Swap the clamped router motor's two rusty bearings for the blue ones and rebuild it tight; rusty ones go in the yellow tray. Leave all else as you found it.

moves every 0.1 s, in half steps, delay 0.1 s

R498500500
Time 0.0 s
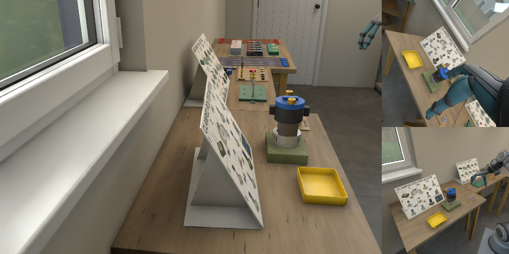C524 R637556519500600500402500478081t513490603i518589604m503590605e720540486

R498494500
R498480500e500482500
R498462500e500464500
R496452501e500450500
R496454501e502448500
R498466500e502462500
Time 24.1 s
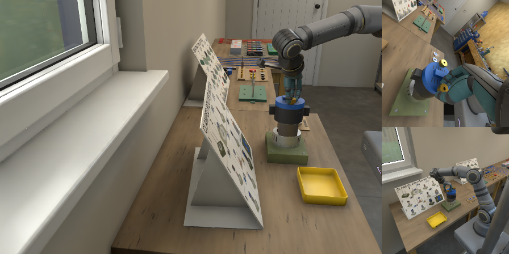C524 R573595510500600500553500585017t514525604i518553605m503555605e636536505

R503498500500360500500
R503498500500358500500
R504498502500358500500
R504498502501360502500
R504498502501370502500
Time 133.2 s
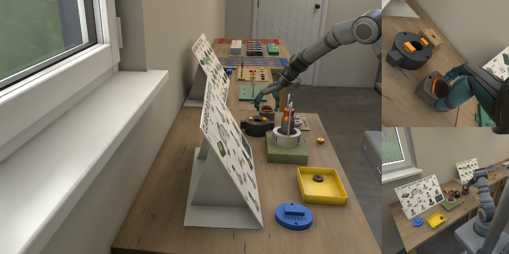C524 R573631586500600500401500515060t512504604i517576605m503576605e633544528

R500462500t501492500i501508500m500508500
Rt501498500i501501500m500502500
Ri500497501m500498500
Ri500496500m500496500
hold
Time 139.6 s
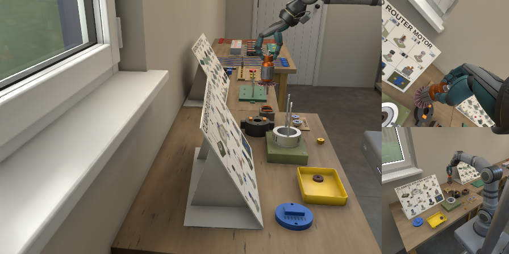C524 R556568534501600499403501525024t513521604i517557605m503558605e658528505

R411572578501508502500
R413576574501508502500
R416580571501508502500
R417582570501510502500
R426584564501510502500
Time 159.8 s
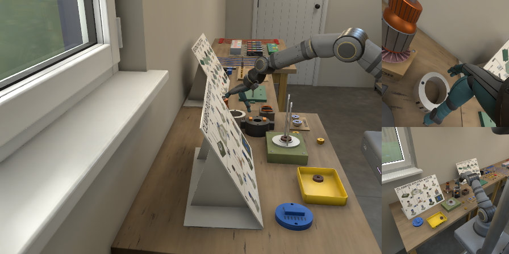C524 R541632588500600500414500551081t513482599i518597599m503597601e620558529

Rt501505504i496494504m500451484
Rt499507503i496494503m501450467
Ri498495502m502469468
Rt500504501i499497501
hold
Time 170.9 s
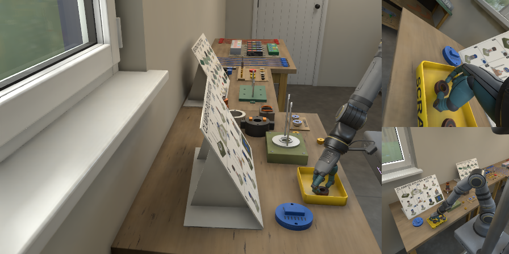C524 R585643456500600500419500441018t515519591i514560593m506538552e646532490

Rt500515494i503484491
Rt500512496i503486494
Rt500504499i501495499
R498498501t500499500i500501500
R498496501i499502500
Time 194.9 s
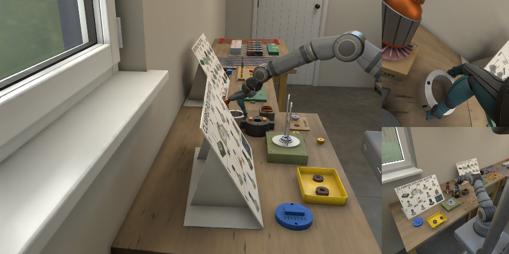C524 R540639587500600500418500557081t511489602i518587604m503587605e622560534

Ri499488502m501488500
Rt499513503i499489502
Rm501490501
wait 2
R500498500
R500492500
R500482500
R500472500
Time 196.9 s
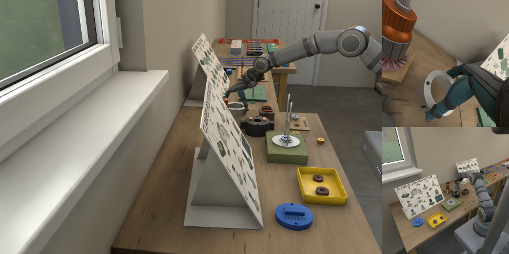C524 R540628587500600500418500557081t512487602i518584605m503585605e625555533

R535394430500498500500
R545400415
R548410406
R551416401499498498500
R553424397
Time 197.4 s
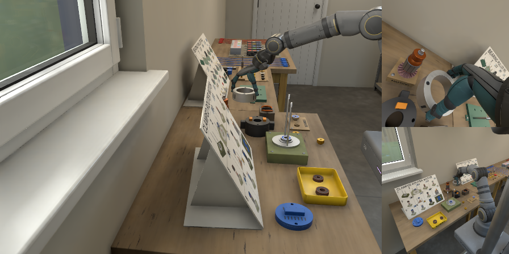C524 R547608572499600500418499557081t512487602i518584605m503585605e636539521

R555428393
R556434390
R556438387499498498500
R558444386
R560450385
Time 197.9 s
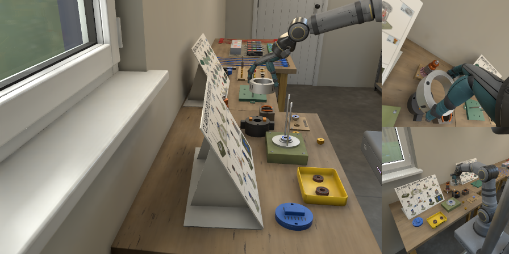C524 R559593549499600500417500556081t512487602i518584605m503585605e654529508

R558458383
R558468386500498500500
R548484406
R537502428499498498500
R521520457
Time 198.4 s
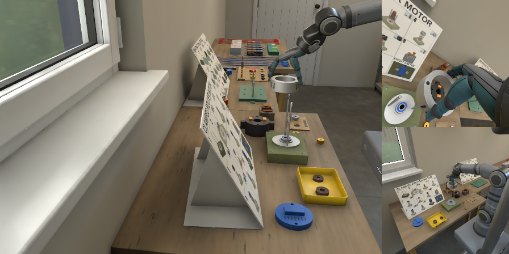C524 R572584525499600500416499555081t512487602i518584605m503585605e672527502

R509530481500498497500
R501524494
hold
hold
hold
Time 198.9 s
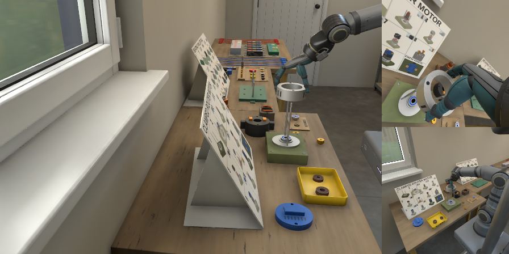C524 R574589519500600500416500554081t512487602i518584605m503585605e675527501

hold
hold
R500498503
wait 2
R498500504
R498502504
R500504503
R498508501
R500510500
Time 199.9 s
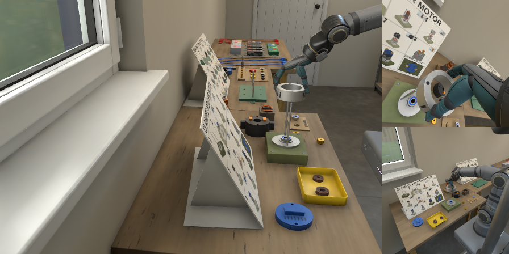C524 R574590519500600500416500554081t512487602i518584605m503585605e674527501

R498510501
hold
hold
hold
R500520503
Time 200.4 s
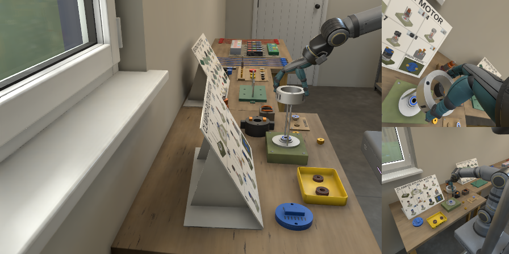C524 R574591519500600500416500554081t512487602i518584605m503585605e674527501

R500542503
R500566503
R498574501
R498582501
R498584501
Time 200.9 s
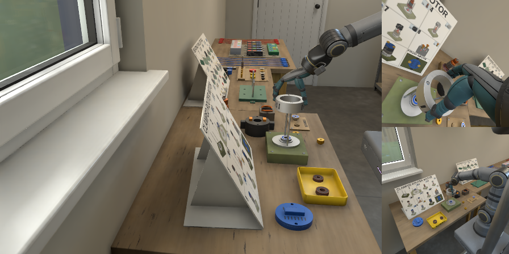C524 R574601519500600500416500554081t512487602i519584605m503584606e671527501

R500584500
R500584500
R500580503
R500572503
R500556500
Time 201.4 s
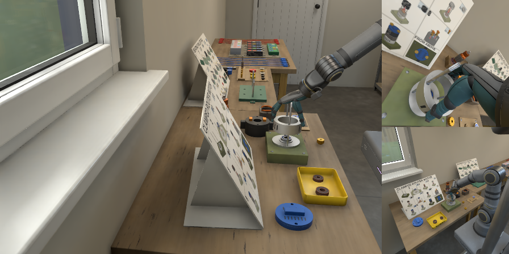C524 R574619519500600501416500554081t512487602i519584605m503584606e662527503

R500540500
R500522500
hold
hold
hold
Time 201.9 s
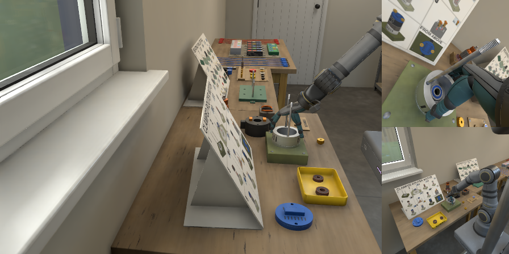C524 R574628519500600500416500554081t512487602i519584605m503584606e656528504

Rt499510502i499492501m501493500
R500500503t500503501i500497501m500498500
R500498503t500499500i500501500m500501500
R500496503t500498499
R498486501t500499499i500501500m500501500
R498474501t500499499i500502500m500502500
R498466501t500497499i500506499m500506499
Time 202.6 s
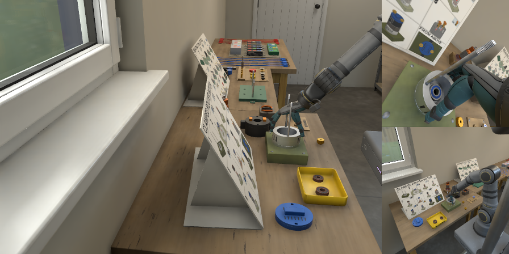C524 R574626519500600500416500554081t512485601i519587604m503586605e656528504

R500464500t501494497i499510495m500511495
R500474500t501497498m500508496
Rt501500499i499505497m500505497
hold
Ri500503498
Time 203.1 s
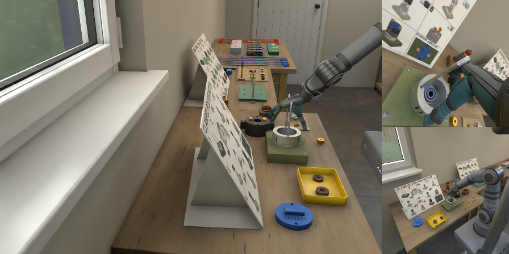C524 R574621519500600500416500554081t513481599i518594602m503597601e661527503

Ri500503498
R498496501t500502501i500496502m500498502
R500478503t500508504i500487503m500492504
R500454503t500511506i500485503m500488504
R498426504t500510504i500488500m500488502
R495410504t500511502i500493499m500490501
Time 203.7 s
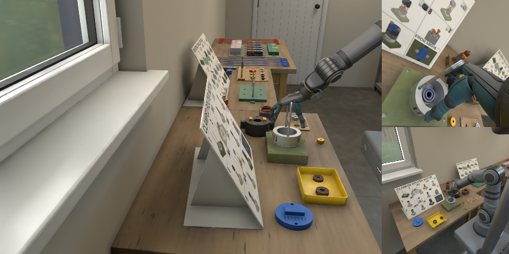C524 R574618519500600500416500554081t513488602i517582607m503590604e663527503

R479410515t500510501i500493499m500488500
R462422530t500510500i500495500m500488500
R437440553t500508499i500495500m500489500
R417458570t500506499m500495500
R405474580500498500500t500499500i500497500
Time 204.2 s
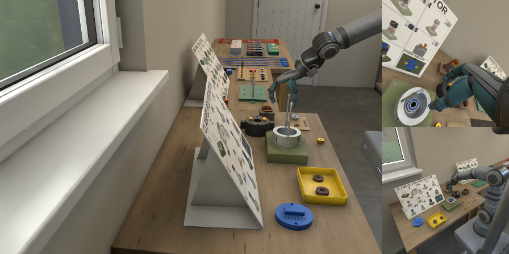C524 R569600524500600500416500554055t513503605i517570605m503572605e665527503

R398488584t500509500i500492499m500495499
R398496587t500504500i501500500m500499500
R398504587i500502500e402542552
R398510587t500500499
R399514586500500503500
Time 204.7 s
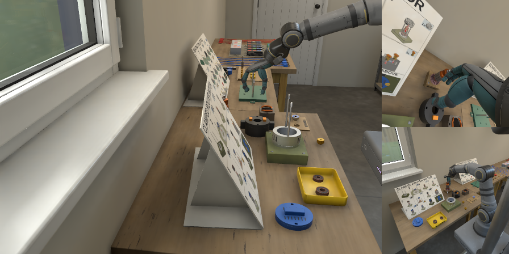C524 R547597541501600500415501553046t513510605i518567605m503568605e645532510

R405516580
R416516571
R439518552
R464520532501498502500
R482514513
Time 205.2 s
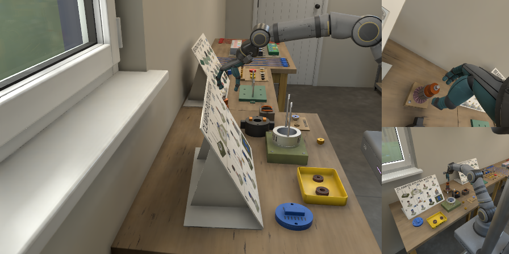C524 R528600557501600499415501553046t513510604i517568605m503569605e626547521

hold
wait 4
R501500502
hold
hold
hold
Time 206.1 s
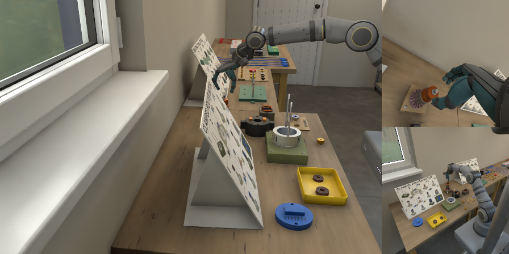C524 R526602559500600500415500552046t513510604i517568605m503569605e624550523

R500510500
R500522503
R500536503
R500544503
R500546500
R500540500
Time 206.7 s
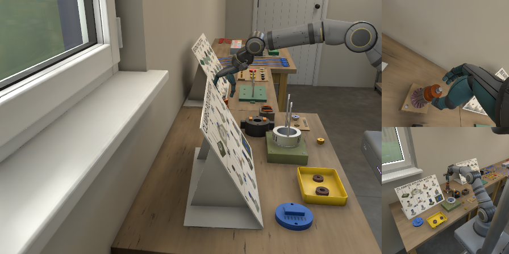C524 R526606559500600500415500552046t513510604i517568605m503569605e623550523

R500526500
hold
R501504502
hold
hold
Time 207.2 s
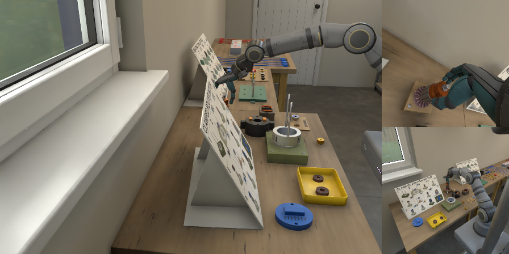C524 R526613559500600500415500552046t513510604i517568605m503569605e623551523

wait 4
R502498499
hold
hold
hold
Rt500504500i500497500m500497500
Rt500506500i500495500m500495500
Ri500495500m500495500
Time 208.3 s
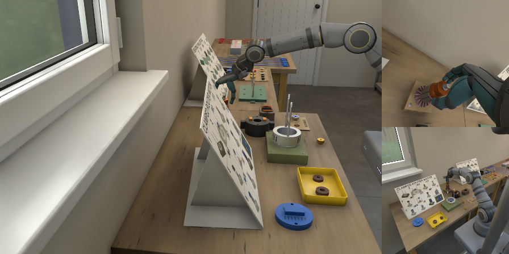C524 R526613559500600500415500552046t513510604i517568605m503569605e623551523

Rt500504500i500495500m500495500
Rt499504500i500495500m500495500
Ri500495500m500495500
Rt500503500i501500500m500495500
Rt500503500i500501500m500495500
